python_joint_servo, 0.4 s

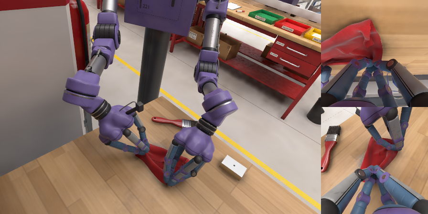R joints 53 -14 42 71 -109 89, 726 103 947, -5 71 -70, 74 -45 -50, 1, tips 0 -11 183, 9 -2 183, 3 10 183, -7 0 183. L joints 35 5 76 52 -93 -50, 804 221 931, 53 -31 -79, -8 91 -41, 1, tips 0 9 179, 13 -4 179, 2 -11 182, -6 -1 182. Camera 1151 152 1506, -76 -3 -65, -18 97 16
right.servo_j([0.926, -0.252, 0.735, 1.242, -1.902, 1.555])
right.gripper.move(0.001)
right.move_thumb(0.000, -0.011, 0.183)
right.move_index(0.009, -0.002, 0.183)
right.move_middle(0.003, 0.010, 0.183)
right.move_ring(-0.007, 0.000, 0.183)
left.servo_j([0.605, 0.091, 1.329, 0.903, -1.621, -0.877])
left.gripper.move(0.001)
left.move_thumb(0.000, 0.009, 0.179)
left.move_index(0.013, -0.004, 0.179)
left.move_middle(0.002, -0.011, 0.182)
left.move_ring(-0.006, -0.001, 0.182)

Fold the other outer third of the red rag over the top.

right.gripper.move(0.000)
right.move_thumb(0.000, 0.024, 0.159)
right.move_index(-0.039, 0.000, 0.149)
right.move_middle(0.000, -0.037, 0.148)
right.move_ring(0.039, 0.000, 0.149)
left.servo_j([0.645, 0.183, 1.281, 1.192, -1.724, -1.169])
left.gripper.move(0.000)
left.move_thumb(0.000, -0.017, 0.161)
left.move_index(-0.026, 0.000, 0.151)
left.move_middle(0.000, 0.032, 0.148)
left.move_ring(0.039, 0.000, 0.149)
